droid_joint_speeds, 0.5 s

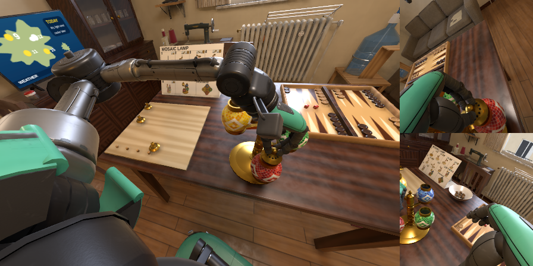R joints 83 64 -40 96 112 -80 -3, 512 -229 346, -10 37 -92, 73 66 19, 96, tips 15 -12 123, 21 106 124, 4 106 125, -13 107 122, -28 104 102. L joints 110 56 -90 133 83 -58 27, 403 38 192, 0 0 -100, -58 81 0, 7, tips 15 -34 125, 24 -57 126, 6 -56 125, -10 -43 56, -22 -42 51. Torso joints 188. Base. Head 35 37. Camera 154 50 474, 52 46 -72, 57 -81 -11

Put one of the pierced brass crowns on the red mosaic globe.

[0.00, 0.00, 0.00, 0.00, 0.00, 0.00, 0.00, 0.00, 0.000, 0.000, 0.000, 0.000, 0.000, 0.000, 0.000, 0.000, 0.000, 0.000, 0.000, 0.000, 0.000, 0.000, 0.000, -0.05, 0.00, -0.04, 0.01, -0.09, 0.04, 0.02, 1.00, 0.000, 0.000, 0.000, 0.000, 0.000, 0.000, 0.000, 0.000, 0.000, 0.000, 0.000, 0.000, 0.000, 0.000, 0.000, 0.000, 0.000, 0.000, 0.000, 0.00, 0.00]
